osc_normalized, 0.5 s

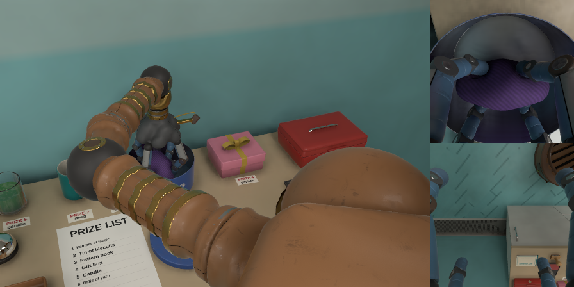R 573 -365 1269, 0 0 -100, 0 100 0, 195, tips 0 -110 179, 109 0 179, 0 109 179, -109 0 179. L 627 771 934, 0 0 -100, 0 -100 0, 66, tips 0 42 179, 43 0 179, 0 -43 180, -43 -1 180. Camera -220 274 1756, 75 29 -60, 39 -92 4

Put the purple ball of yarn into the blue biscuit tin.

[-0.001, -0.002, 0.000, 0.000, 0.000, 0.000, -1.00, 0.000, 0.000, 0.000, 0.000, 0.000, 0.000, 0.000, 0.000, 0.000, 0.000, 0.000, 0.000, 0.003, 0.001, 0.002, 0.000, 0.000, 0.000, -0.05, 0.000, 0.132, 0.001, 0.143, 0.000, 0.003, -0.005, -0.143, 0.000, -0.134, 0.001, 0.003]
